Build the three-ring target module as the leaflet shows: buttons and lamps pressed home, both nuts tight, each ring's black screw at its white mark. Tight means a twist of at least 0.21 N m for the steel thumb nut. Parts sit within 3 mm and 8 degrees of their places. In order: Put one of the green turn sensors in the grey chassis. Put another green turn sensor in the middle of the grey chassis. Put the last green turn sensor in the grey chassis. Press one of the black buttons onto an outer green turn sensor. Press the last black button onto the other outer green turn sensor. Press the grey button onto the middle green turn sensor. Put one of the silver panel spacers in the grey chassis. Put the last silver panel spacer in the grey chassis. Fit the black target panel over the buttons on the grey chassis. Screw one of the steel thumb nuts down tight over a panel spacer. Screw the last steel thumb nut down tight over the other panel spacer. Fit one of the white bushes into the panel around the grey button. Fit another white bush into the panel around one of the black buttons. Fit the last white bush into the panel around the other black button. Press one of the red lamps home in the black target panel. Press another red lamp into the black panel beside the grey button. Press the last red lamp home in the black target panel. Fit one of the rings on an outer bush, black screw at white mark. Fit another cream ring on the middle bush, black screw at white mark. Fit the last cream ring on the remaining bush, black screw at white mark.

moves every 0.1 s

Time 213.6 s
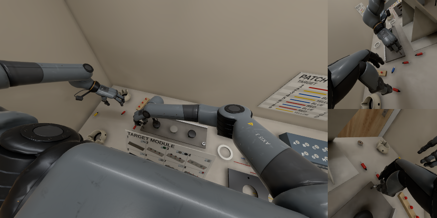C557 R461669324498600498400498499011t517533623i525562624m506560624r486543556e553583287 L419642348499600497400499492070t517496624i527410625m506410625r487460566e381538285 E517557

R501505500e499501501
R501505500
R501505500
R500504500
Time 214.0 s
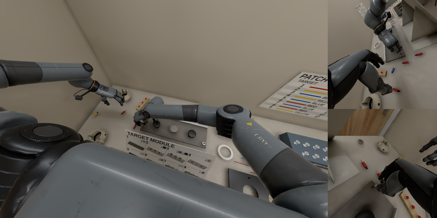C557 R461670325498600498400498499011t517533623i525562624m506560624r486543556e552583287 L419641348499600497400499492070t517496624i527410625m506410625r487460566e381538284 E517557

R499504499
R499503499
R500502500
R501502500
